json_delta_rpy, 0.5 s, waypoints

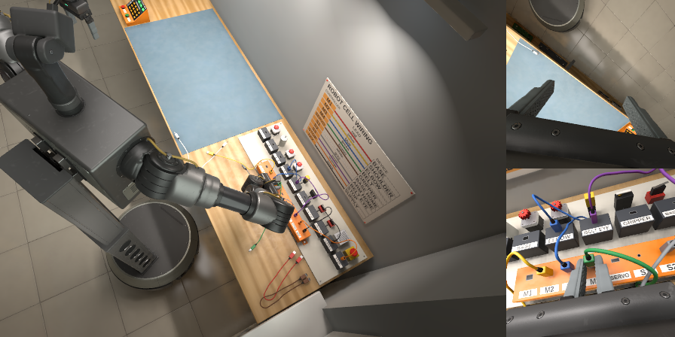R 501 -468 78, 66 -33 -68, -45 -89 0, 15. L 368 436 513, 0 0 -100, 0 100 0, 110. Base. Camera -103 -585 1360, 42 18 -89, 59 -80 11

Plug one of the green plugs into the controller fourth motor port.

{"right": {"position": {"x": 0.0, "y": 0.0, "z": -12.0}, "rotation": {"roll": 0.6, "pitch": 0.3, "yaw": -0.4}, "grip": 0.00}, "left": {"position": {"x": -0.4, "y": 0.1, "z": -0.8}}, "base": {"forward": 0.1, "left": -0.1, "turn_left": 0.0}}
